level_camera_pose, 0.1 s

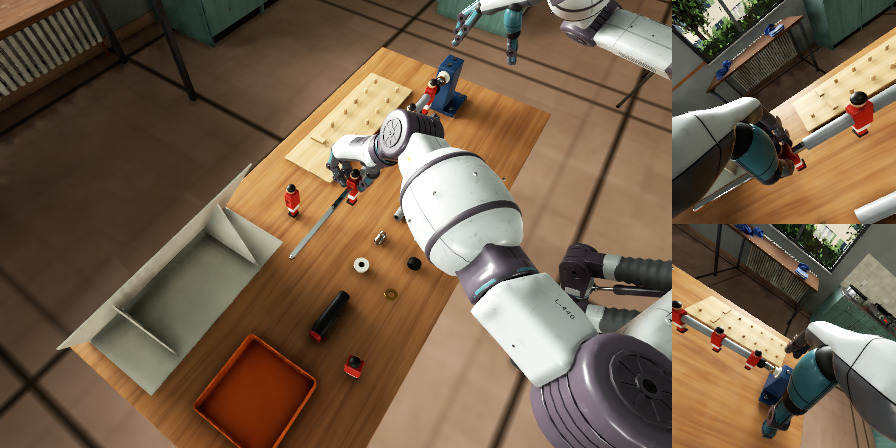R 371 556 871, 0 100 0, -82 0 57, 119, tips 21 -14 152, 30 130 154, 6 130 155. L 46 684 553, -1 100 0, 82 0 -57, 18, tips 22 -38 153, 34 -76 154, 9 -76 155. Camera 1619, 1 84 54, 100 -1 0
R593639468500600500418500557119t500500500i500500500m500500500 L512671388499600500582500443018t500500500i500500500m500500500

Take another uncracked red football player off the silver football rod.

R593639467500600500418500557119 L504671376499600500582500443003t502479494i498510497m499512495
